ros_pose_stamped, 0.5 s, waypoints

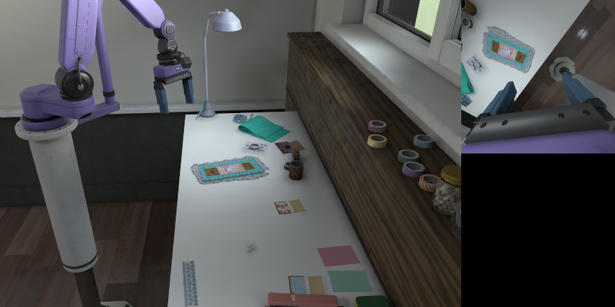R 220 302 260, 15 -1 -99, 3 -100 1, 94. Camera 1115 -455 743, -58 65 -49, 75 67 -1
pose: {position: {x: 0.2197, y: 0.3019, z: 0.2601}, orientation: {x: 0.997, y: 0.015, z: 0.076, w: 0.005}}
gripper: {position: 0.0940}

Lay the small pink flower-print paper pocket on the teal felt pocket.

pose: {position: {x: 0.2568, y: 0.3101, z: 0.2433}, orientation: {x: 0.989, y: -0.117, z: 0.082, w: -0.020}}
gripper: {position: 0.0760}
